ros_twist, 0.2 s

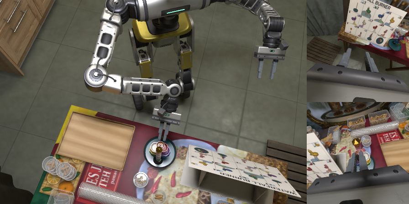R 539 -169 950, 67 -37 -64, -48 -88 0, 9. L 413 315 1008, 73 -27 -62, -34 -94 0, 40. Camera 821 -287 2070, -36 10 -93, 26 97 0

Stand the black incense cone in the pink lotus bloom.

right_twist: {linear: {x: 0.066, y: -0.043, z: -0.014}, angular: {x: 0.00, y: 0.00, z: 0.00}}
right_gripper: {position: 0.007}
left_twist: {linear: {x: 0.000, y: 0.000, z: 0.000}, angular: {x: 0.00, y: 0.00, z: 0.00}}
left_gripper: {position: 0.040}
